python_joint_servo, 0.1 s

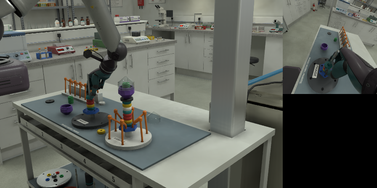R joints 14 56 7 99 45 50 -114, 446 69 127, -33 9 -94, 26 97 0, 15, tips 16 26 124, 15 68 126, 6 43 68, -10 42 60, -22 40 55. Torso joints 900. Base. Camera -201 -950 486, 65 70 -29, 73 -68 -3
arm.servo_j([0.244, 0.977, 0.130, 1.720, 0.777, 0.876, -1.986])
arm.gripper.move(0.015)
arm.move_thumb(0.016, 0.026, 0.124)
arm.move_index(0.015, 0.068, 0.126)
arm.move_middle(0.006, 0.043, 0.068)
arm.move_ring(-0.010, 0.042, 0.060)
arm.move_little(-0.022, 0.040, 0.055)
torso.move(0.900)
base.move(0.000, 0.000, 0.000)

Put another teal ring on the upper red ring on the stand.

arm.servo_j([0.243, 0.973, 0.129, 1.721, 0.775, 0.879, -1.982])
arm.gripper.move(0.020)
arm.move_thumb(0.015, 0.022, 0.124)
arm.move_index(0.015, 0.073, 0.126)
arm.move_ring(-0.010, 0.041, 0.060)
arm.move_little(-0.021, 0.040, 0.055)
